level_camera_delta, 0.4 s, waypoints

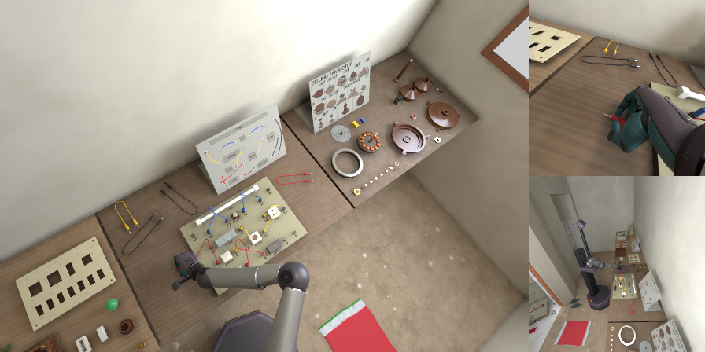R -249 1308 128, -36 91 -20, -48 0 87, 2, tips 18 32 107, 19 54 109, 6 44 67, -10 42 60, -22 40 54. Base. Camera 1323, 8 91 40, 100 -9 0

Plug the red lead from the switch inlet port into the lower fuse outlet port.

R499491501500500500499t500506497i501492496m500501498r500501498l500500500 B500500500
